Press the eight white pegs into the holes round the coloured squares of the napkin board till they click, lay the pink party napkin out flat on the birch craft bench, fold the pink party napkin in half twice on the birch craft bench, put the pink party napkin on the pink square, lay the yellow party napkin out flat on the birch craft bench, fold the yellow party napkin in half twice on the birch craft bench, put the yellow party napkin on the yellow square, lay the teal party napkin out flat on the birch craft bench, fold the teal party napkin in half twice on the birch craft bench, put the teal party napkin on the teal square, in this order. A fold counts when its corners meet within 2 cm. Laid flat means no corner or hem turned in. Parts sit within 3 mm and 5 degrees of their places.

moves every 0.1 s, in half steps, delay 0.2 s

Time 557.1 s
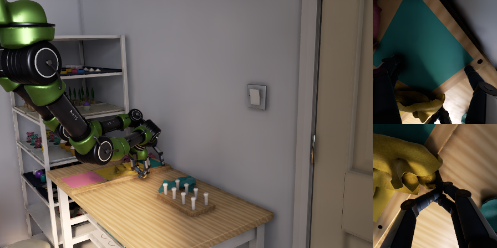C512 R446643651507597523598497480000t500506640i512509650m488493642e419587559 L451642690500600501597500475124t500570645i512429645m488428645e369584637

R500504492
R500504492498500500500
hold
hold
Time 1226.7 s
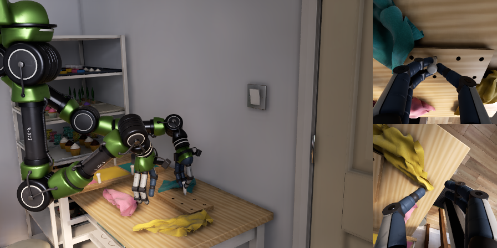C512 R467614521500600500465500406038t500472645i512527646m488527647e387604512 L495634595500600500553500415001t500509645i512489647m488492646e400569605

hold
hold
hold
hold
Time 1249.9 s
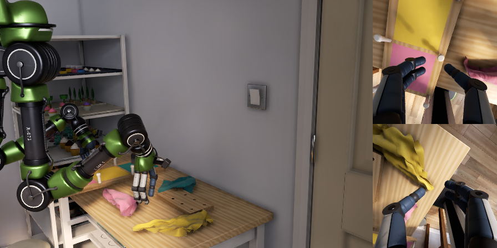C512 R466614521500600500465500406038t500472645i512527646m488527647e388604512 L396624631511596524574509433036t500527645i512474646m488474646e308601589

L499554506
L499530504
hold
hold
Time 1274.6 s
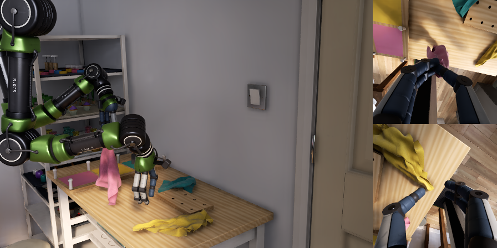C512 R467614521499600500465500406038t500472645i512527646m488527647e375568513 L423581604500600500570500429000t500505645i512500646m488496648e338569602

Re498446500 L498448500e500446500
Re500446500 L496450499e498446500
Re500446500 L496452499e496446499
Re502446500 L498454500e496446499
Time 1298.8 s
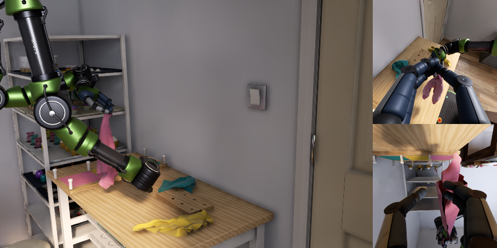C512 R444612584437523574425508434031t500476645i512524646m488523647e404543514 L426559592573554457449500414000t500504645i512500646m488496648e317543595

R498488532493470496500t500512496i500491498m500490497
R491488533493470495500t500495502i500502501m500503501
R485488534493470495500m500504502
R475490532493470495500
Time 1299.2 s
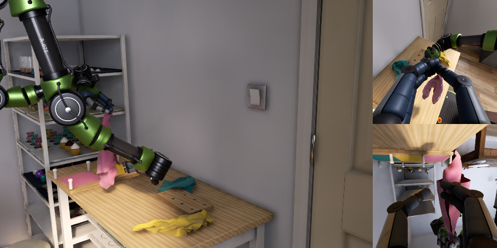C512 R445610590426527561438506422018t500483643i512519645m488517645e412542519 L426559592573554457449500414000t500504645i512500646m488496648e317543595

R467492530493470495500m500503501
R468494526495474495500
R474496519497480495500
R484496511
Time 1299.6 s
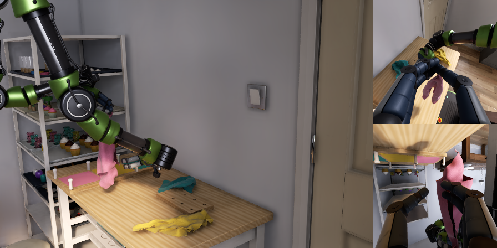C512 R441609595417532546453505412025t500479645i512520646m488521647e417540523 L426559592573554457449500414000t500504645i512500646m488496648e317543595

hold
R496498501500498500500
hold
hold
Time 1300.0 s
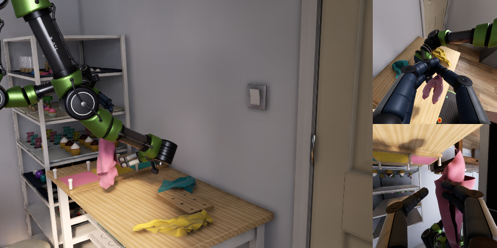C512 R438609597414534538461504408025t500478645i512520646m488521647e418539525 L426559592573554457449500414000t500504645i512500646m488496648e317543595

hold
R496502497
R495506493
R492510490
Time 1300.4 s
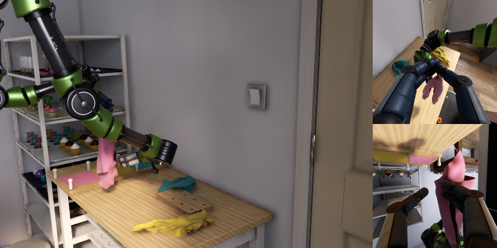C512 R438609597414534538461504408025t500478645i512520646m488521647e418539526 L426559592573554457449500414000t500504645i512500646m488496648e317543595

R487512491
R484510497
R481508502
R478504506
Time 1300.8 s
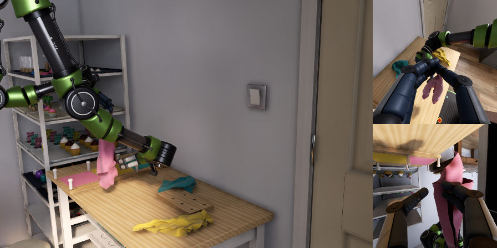C512 R437610596414534538461504408025t500478645i512520646m488521647e418539525 L426559592573554457449500414000t500504645i512500646m488496648e317543595

R478502510
R482502509
R486502507
R491502504
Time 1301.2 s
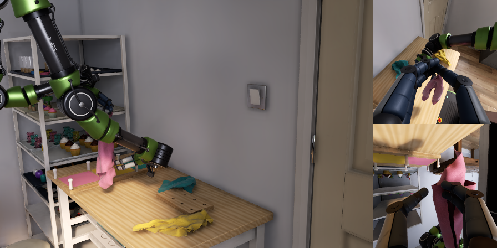C512 R433611597414534538461504408025t500478645i512520646m488521647e416540525 L426559592573554457449500414000t500504645i512500646m488496648e317543595

hold
hold
hold
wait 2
R498498500
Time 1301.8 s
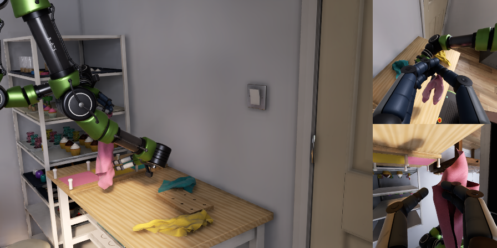C512 R432612598414534538461504408025t500478645i512520646m488521647e416540525 L426559592573554457449500414000t500504645i512500646m488496648e317543595

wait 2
R497498493
R498498487
R497496483
R497496483
R497496483
R499496484
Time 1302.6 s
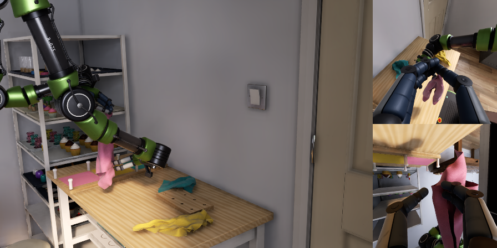C512 R432612597414534538461504408025t500478645i512520646m488521647e415540524 L426559592573554457449500414000t500504645i512500646m488496648e317543595

R499498485
hold
hold
R498498500
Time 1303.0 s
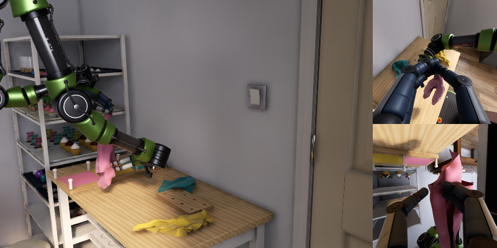C512 R432611594414534538461504408025t500478645i512520646m488521647e413541523 L426559592573554457449500414000t500504645i512500646m488496648e317543595

hold
hold
hold
hold
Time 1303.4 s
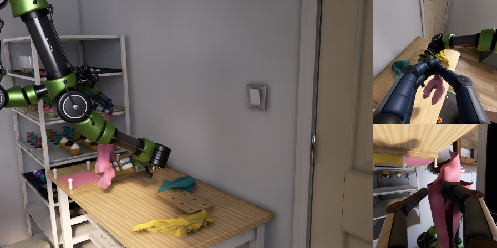C512 R432611594414534538461504408025t500478645i512520646m488521647e413541523 L426559592573554457449500414000t500504645i512500646m488496648e317543595

hold
R498500498500504500500
R496500497498510500500
R495500495498518500500
R491500494500522500500
R491500494500524500500
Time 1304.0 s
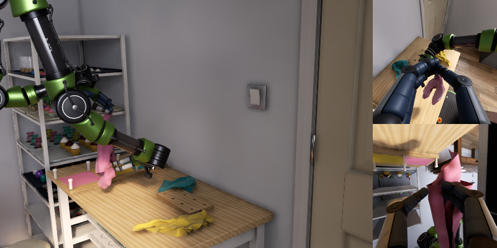C512 R432611594415534539459504409025t500478645i512520646m488521647e412541522 L426559592573554457449500414000t500504645i512500646m488496648e317543595

R491500496500524500500
R492500498500526500500
R494500501500526500500
R493500503500526500500
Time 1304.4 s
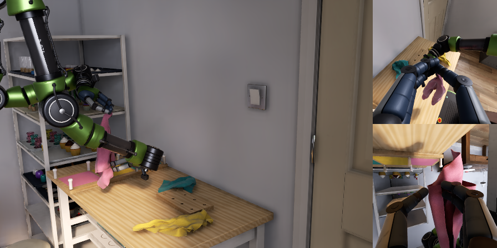C512 R431612593420534550448503415025t500478645i512520646m488521647e404543517 L426559592573554457449500414000t500504645i512500646m488496648e317543595

R491500504500524500500
R491500506500524500500
R493500507500526500500
R494500509500526500500
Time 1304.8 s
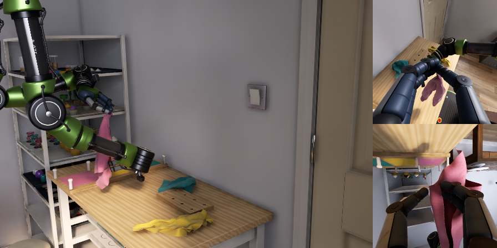C512 R430612594429534561436503423025t500478645i512520646m488521647e396544513 L426559592573554457449500414000t500504645i512500646m488496648e317543595

R496500509500526500500
R498500510500522498500
R497500505500516498500
R497498504500510500500
